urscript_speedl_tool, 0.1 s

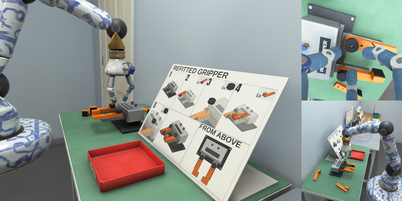R -124 182 751, -1 100 0, -98 -1 -22, 36, tips 0 -26 147, 23 13 147, -23 13 147. Base. Camera 1165, 1 24 97, 100 -2 0

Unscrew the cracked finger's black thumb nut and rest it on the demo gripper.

speedl(in_tool([-0.004, 0.004, 0.005, 0.07, 0.08, 0.22]), a=5)
rq_move(189)
set_thumb([0.000, 0.000, 0.000])
set_index([0.000, 0.000, 0.000])
set_middle([0.000, 0.000, 0.000])
set_base([0.000, 0.000, 0.00])
